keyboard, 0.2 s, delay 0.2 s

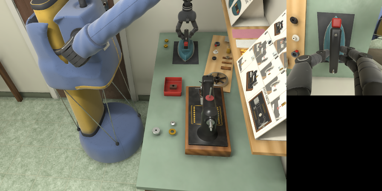R 199 892 1439, 0 100 0, -99 0 14, 25, tips 0 -24 176, 15 24 178, -15 24 178. Base. Camera 1801, -7 70 71, 100 9 0

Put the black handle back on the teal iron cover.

> x2 thumb 0 -8 3 index 0 6 1 middle 0 5 1
